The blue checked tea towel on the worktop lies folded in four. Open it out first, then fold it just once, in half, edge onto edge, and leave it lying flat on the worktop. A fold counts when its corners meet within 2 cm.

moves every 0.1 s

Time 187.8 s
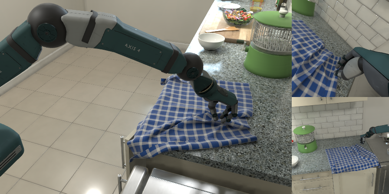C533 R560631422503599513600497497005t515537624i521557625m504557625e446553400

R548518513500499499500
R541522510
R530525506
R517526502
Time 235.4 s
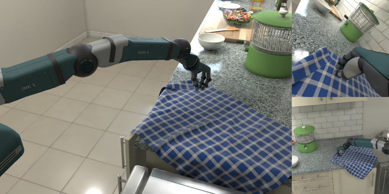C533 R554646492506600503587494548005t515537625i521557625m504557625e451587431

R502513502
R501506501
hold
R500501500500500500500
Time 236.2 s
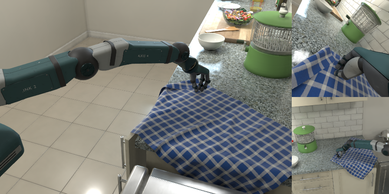C533 R554648496507600504587492549005t515537625i521557625m504557625e451590432

R492501519501497498500
R491502518501497498500
R490502518501497498500
R490501518501497498500
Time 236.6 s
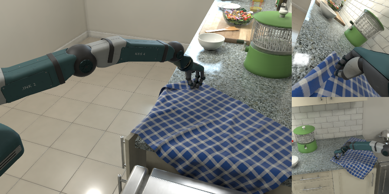C533 R550649503509599505584489553005t515537625i521557625m504557625e449588434

R492500519501497498500
R493501519501497498500
R492501520502497498500
R490501519502497498500
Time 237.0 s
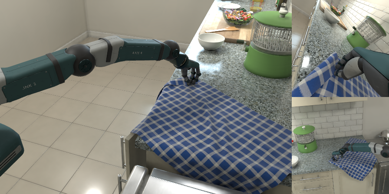C533 R547649511512599508582486556005t514537625i521557625m504557625e447590437

R490501519502497498500t501499499
R490500520502497498500
R491500521502497497500t502499500
R492500522502497497500
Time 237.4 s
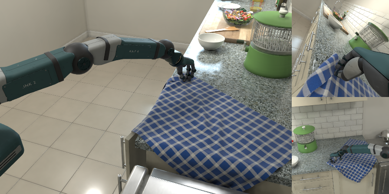C533 R543649519515598510578482559005t515536624i521557625m504557625e445590440

R491499522503497497500t501499500i500499500
R491499521503497497500t500504499i500496499m500499500
R491498520503497497500t501507498i500494498m500497499
R492492515502498497500m500498499
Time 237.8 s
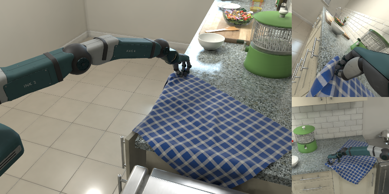C533 R540648527519597515575476562000t516540623i521552624m504555624e443591443

R495481508502499498500t500504499i500498499
R496471495500500500500t500501500
R494470481498502503500t499496501i500505501m500502501
R492474468496503505500
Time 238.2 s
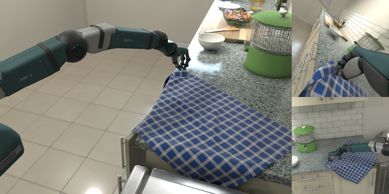C533 R538638523518597514576478561001t515539623i521555625m504556624e441580442

R490479458494504507500t500496501
R490482454493504509500t500498501
R490484454493505510500
R490486457493504509500
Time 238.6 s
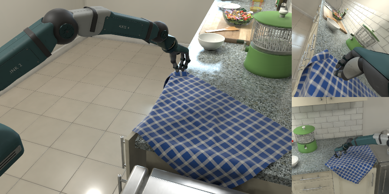C533 R533631505507600505581492557005t515536624i521557625m504557625e438562434

R490488464494503508500
R493492475496503506500
R497496488
hold
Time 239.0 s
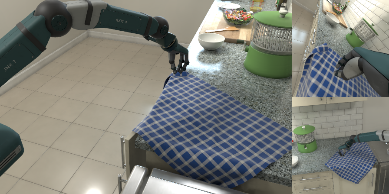C533 R530628497501600501583499555005t515537624i521557625m504557625e436555429

hold
hold
R501508513500498500500
R501515527500496500500
R499523540500495500500
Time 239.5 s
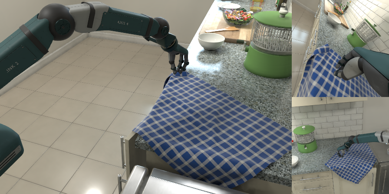C533 R531631501501600500582499557005t515537624i521557625m504557625e438560432

R498525542500495500500
R497526535500495500500
R498526525
R498525514
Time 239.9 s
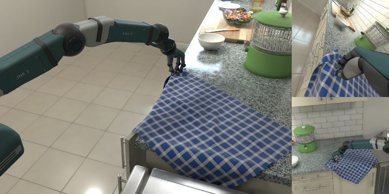C533 R530641515500600499578500562005t515537624i521557625m504557625e441576440

R499522508501499499500
R501515510502499498500
R504508516502498497500
R504503519503498496500
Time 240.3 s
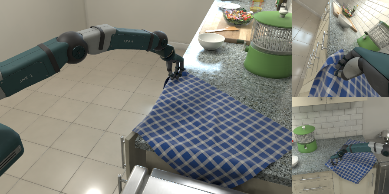C533 R530648520502600501577497563005t515537624i521557625m504557625e442583443

R503501518504498496500
R502498517504499495500
R502499517505498495500
R503500517505498494500
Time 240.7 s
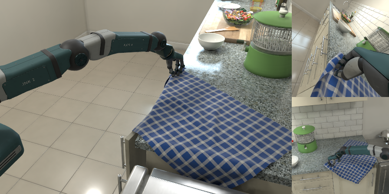C533 R532648527509599507575489565005t515537624i521557625m504557625e441589445

R503500515505499494500
R502499513505499494500
R501499513505499494500
R500499513505499495500
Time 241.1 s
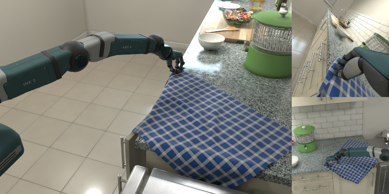C533 R533647533516598514573479565005t515537624i521557625m504557625e441591446

R500500513505499495500
R501500512505499494500
R501500511505499494500
R501499512505499495500
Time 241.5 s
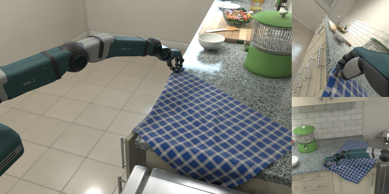C533 R534647538523595521570469564005t515536624i521557625m504557625e440591447

R502499512505499495500
R502500511505499494500
R502500510505499494500
R501500510505499494500
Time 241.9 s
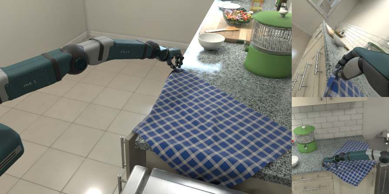C533 R535647543530591528566459563005t515536624i521557625m504557625e439595448

R501499509505499495500
R501490508504500496500
R501479506503500497500
R500473504502500498500
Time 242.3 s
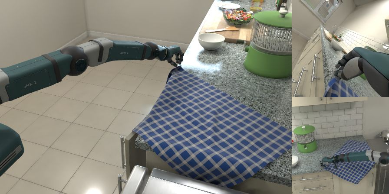C533 R535643547535588533563452561005t515536624i521557625m504557625e439595449

R499475501
R499484500
hold
R500499500
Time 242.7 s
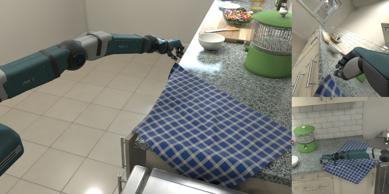C533 R535636547536587534563451561005t515536624i521557625m504557625e438591449

hold
hold
hold
hold
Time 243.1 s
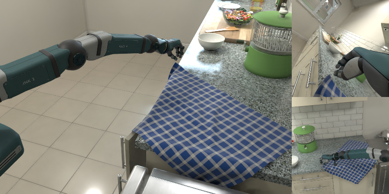C533 R535636547536587534563451561005t515536624i521557625m504557625e438590449

hold
hold
hold
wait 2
R499496488497501504500t500503499
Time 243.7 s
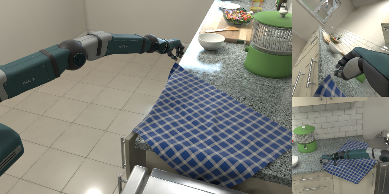C533 R535636547536587534563451561005t515536624i521557625m504557625e438590449

R498492476493502507500t501507498i500497499m500499500
R497487464490503511500t500503499i500499500m499500500
R497487460488504513500t501506498i500496499m500498499
R498488457488504514500t501509497i499494498m500497499
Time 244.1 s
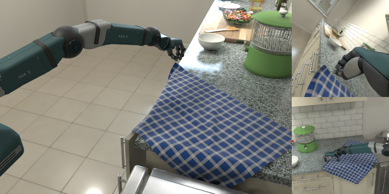C533 R534632534525594522571467563000t516541623i521555625m504556625e438577444

R497489456488504514500t501510496i499494497m500497498
R497490452488505514500t501508497m500498499
R497492448489505513500t500493502i500502501m500502501
R500496445492506510500
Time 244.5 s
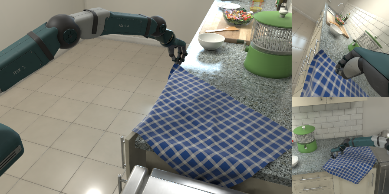C533 R532628515508600505578490561000t515544622i521555624m504554624e438566437

R502500444495507508500
R505503445497507505500m500501501
R507505446498507502500
R508506447499507501500
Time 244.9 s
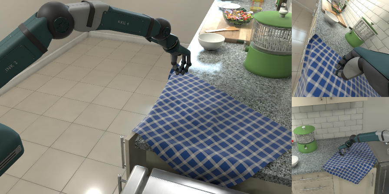C533 R533629493501600500585499553003t515538624i521556625m504556625e438555428

R508507446500508501500
R509507446500508500500
R509506445500508500500
R510506444499508500500
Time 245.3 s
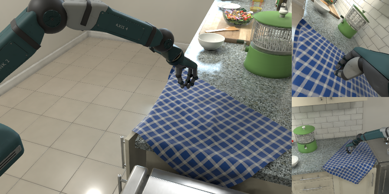C533 R536632471501600500590499543003t515538624i521556625m504556625e437549419

R510506443499509501500
R508506444500509500500
R506505444500509500500
R506506444500509500500
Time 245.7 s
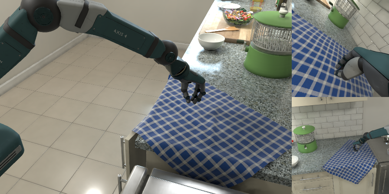C533 R539634449501600500595499532003t515538624i521556625m504556625e437545410

R507508447500508500500
R506515456499507500500
R504521466500505500500
R502525478500503501500
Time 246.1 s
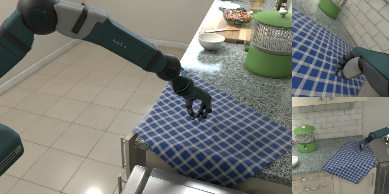C533 R541640431501600500598499522003t515538624i521556625m504556625e438545404

R501525488
R501516495500500500500
hold
hold
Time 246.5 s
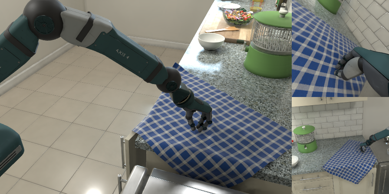C533 R542647428501600500598499521003t515538624i521556625m504556625e441547403

R500499500500500500500
hold
R500502501
R500505501
R500507501
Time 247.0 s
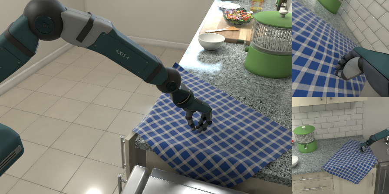C533 R542648428501600500598499521003t515538624i521556625m504556625e441548403

R500506501
R500504501
hold
hold
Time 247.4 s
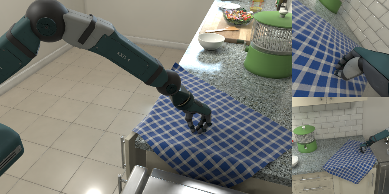C533 R542650429501600500598499521003t515538624i521556625m504556625e442549404

hold
R500502500
R500503500
hold
Rt500502500i500499500m500499500
Rt500506498i500496498m500498499
Rt501508498i500494498m500497499
Ri500496499
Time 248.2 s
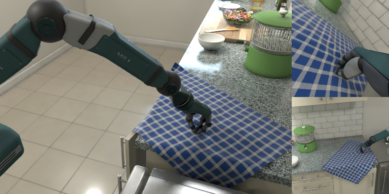C533 R542650429501600500598499521000t516542623i521553624m504553624e442549404

hold
Rt500503499
Rt500501500i500499500
R505502501t500499500i500501500
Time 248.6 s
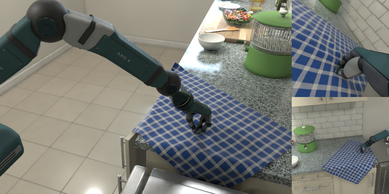C533 R542650429501600500598499521000t515543623i521553625m504553624e442549404

R515501503t500498501m500501501
R524500504
R528499503t500499501
R528499503t500499500
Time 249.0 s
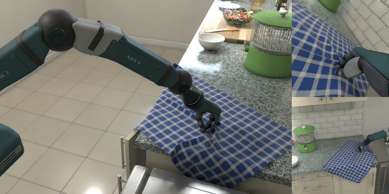C533 R551649430500600500598500521000t515540624i521554624m504553625e447555405

R527500503i500500501
R526501503500501499500t500498500i500502501m500502500
R526501502i500503501
R526500502
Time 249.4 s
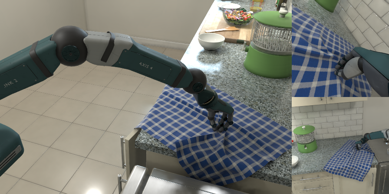C533 R562650431500600500598500520000t515539624i521554625m504555625e452565405

R526500503t500498501i501503501
R526499503
R525499503t500499500
R518499502i500502500
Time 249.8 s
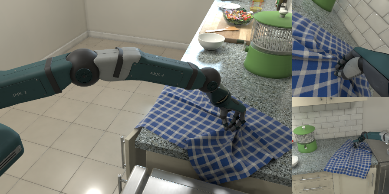C533 R572649433500600499598500520003t515538624i522556626m504555625e458580406

R509500501
hold
hold
hold
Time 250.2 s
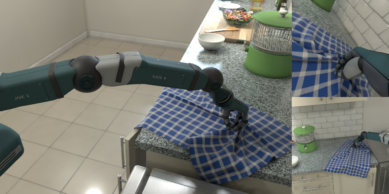C533 R573649433501600500598499520003t515538624i521557625m504555625e459585406

hold
hold
Ri500500501
hold
hold
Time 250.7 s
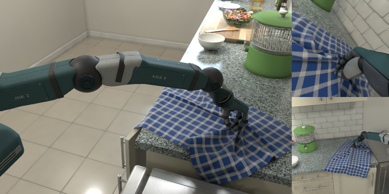C533 R573649433501600500598499520003t515538624i521557626m504555625e459584406

hold
Ri500499499
hold
hold
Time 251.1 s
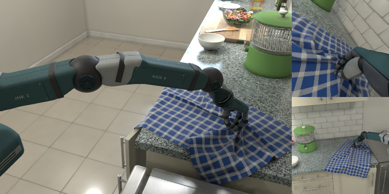C533 R573649433501600500598499520003t515538624i521555625m504555625e459585406

hold
hold
hold
R500490501
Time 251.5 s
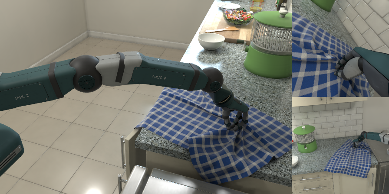C533 R573649433501600500598499520003t515538624i521555625m504555625e459585406

R500479500500501500500
R496472495
R491473487500502500500
R484481475500503500500
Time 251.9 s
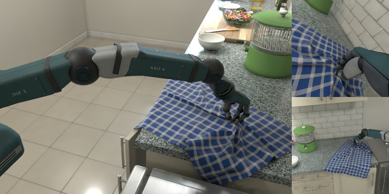C533 R572640431501600500598499518003t515538624i521555625m504555625e457576405

R478491464500505500500
R473497458500506501500
R473499459500506501500
R479508466500505501500
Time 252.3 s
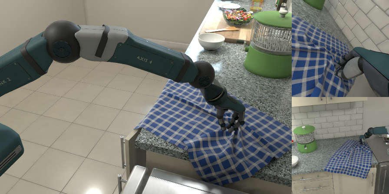C533 R562637415501600500599499511003t515538624i521555625m504555625e450558398

R486518474
R494524486500502500500
R498522493500501500500
R500514498
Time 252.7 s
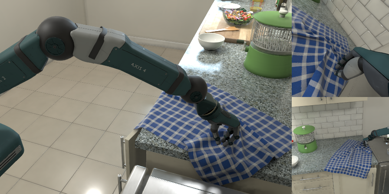C533 R558646409501600500600499507003t515538624i521555625m504555625e449557396

hold
hold
hold
hold
R500503500
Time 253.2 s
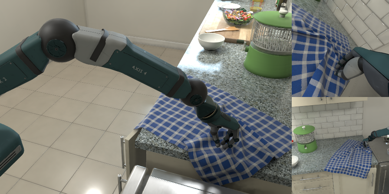C533 R558647408501600500600499507003t515538624i521555625m504555625e450558396

R500506499
R500508499
R500507500
hold
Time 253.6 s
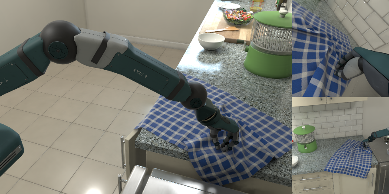C533 R559650408501600500600499507003t515538624i521555625m504555625e450559396

hold
hold
R500502500
hold
Rt501500500
Rt501500501
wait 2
R500503500t502500500
hold
R501503500499499500500
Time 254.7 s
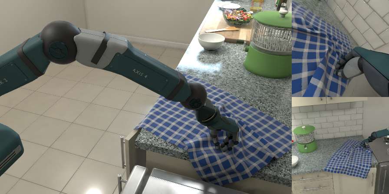C533 R558650408501600500600499507002t515538624i521555625m504555625e450559396

R509503499498497500500
R518502497496496499500
R523502496496495498500
R524502496495494498500
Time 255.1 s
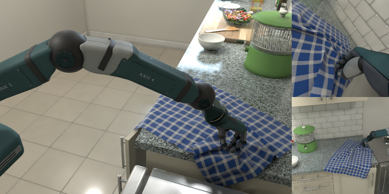C533 R565649407502600495599498514002t516538625i521555625m504555625e453564396

R523502495495494498500t499500500
R523502494495494498500
R522502494495494497500
R521502496495494497500t499500500
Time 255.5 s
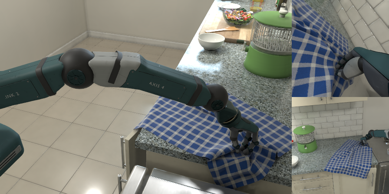C533 R574649405506599488598497522002t516538624i521555625m504555625e458575395

R519502497495495496500
R517502497496495495500
R516502497496496494500
R515503497496496493500
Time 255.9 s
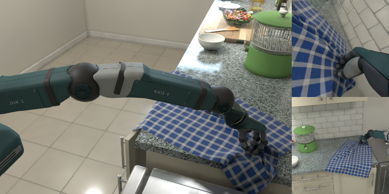C533 R581649403513598483595492529002t515538625i521555625m504555625e461584395

R514503497496496493500
R513503497497497493500
R512503497497497492500
R511503497497497492500
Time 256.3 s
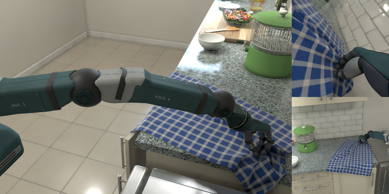C533 R587649402524595479593484534002t515538624i521555625m504555625e462588395

R511504498497498492500
R511504498498498493500
R511504498497498493500
R511503498497498492500
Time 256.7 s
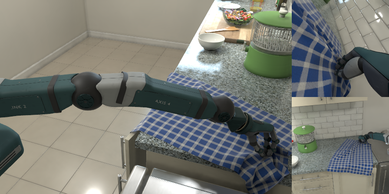C533 R591649401534591477590476537001t514539624i521555625m504555625e462591395

R510503498497498492500t502499500
R509503498497498492500
R509503498497498493500
R508503499498499494500
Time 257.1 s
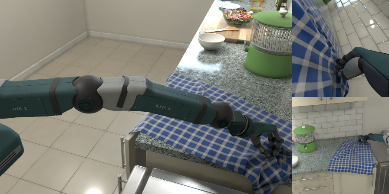C533 R595649401544586474586469541001t515539624i521555625m504555625e462593394

R505503499498499496500
Rt501498501
R501503500500500499500
Rt501497501
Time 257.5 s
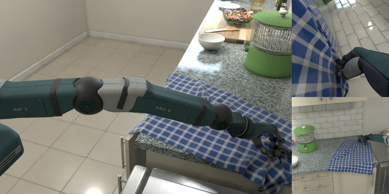C533 R596649401547585474585466542001t515539624i521555625m504555625e462594394

hold
hold
hold
Rt501497501
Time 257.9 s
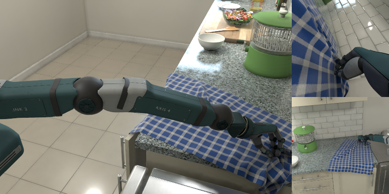C533 R596649401547585474584466542002t515539624i521555625m504555625e462594394

hold
hold
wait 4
R499492499t501496501
R498481500
